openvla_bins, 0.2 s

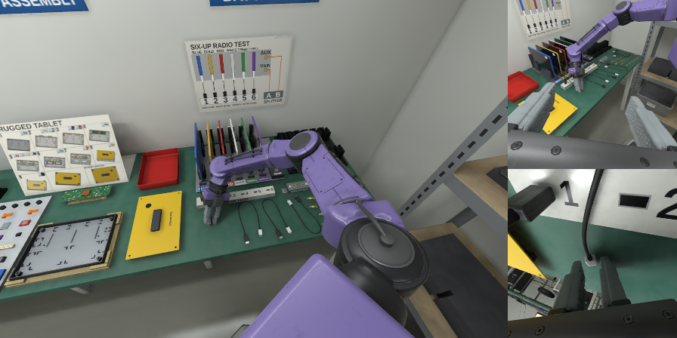R -167 195 791, -26 94 23, 86 12 49, 23. L -384 222 269, 62 -33 71, 72 61 -33, 94. Base. Head -42 47. Camera 1535, 0 -68 -73

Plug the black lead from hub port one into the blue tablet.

128 128 128 128 128 128 0 128 128 128 128 128 128 255 128 128 128 128 128
